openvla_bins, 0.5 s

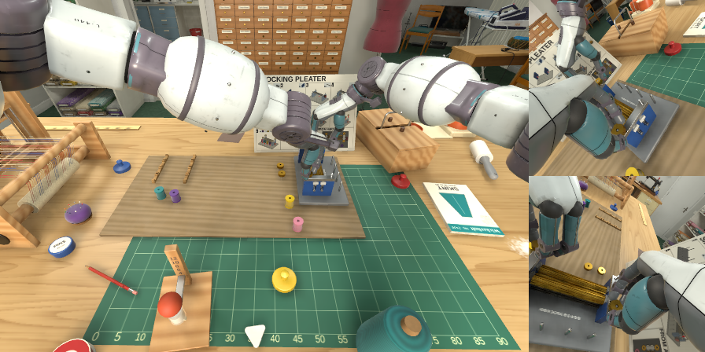R 210 -126 840, 1 75 66, -97 -16 19, 17, tips 22 38 153, 34 75 154, 9 76 154. L 132 -16 715, 0 75 66, -50 57 -65, 17, tips 22 -37 153, 33 -76 155, 9 -74 154. Base. Head 0 41. Camera 584, 0 -75 -66

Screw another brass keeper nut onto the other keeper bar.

128 128 129 129 197 188 7 127 118 130 129 131 129 128 132 130 129 128 128 129 196 188 7 127 138 130 129 123 129 128 125 129 128 128 128 128 128
